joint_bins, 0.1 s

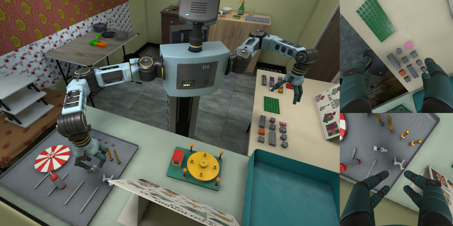R joints 70 85 -63 96 90 -97 -81, 421 -480 954, 0 1 -100, -2 100 1, 30, tips 18 -23 131, 19 23 131, -19 24 131, -19 -23 131. L joints 84 142 -76 131 -79 95 13, 169 504 977, 0 -1 -100, 92 39 0, 112, tips 19 66 131, 19 -66 131, -19 -66 131, -19 66 131. Torso joints 653. Base. Camera 838 -254 1575, -72 12 -69, 16 99 1

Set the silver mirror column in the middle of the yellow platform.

128 126 130 110 125 127 111 70 128 128 128 128 128 128 128 128 128 128 128 128 128 128 128 128 128 128 128 255 128 128 128 128 128 128 128 128 128 128 128 128 128 128 128 128
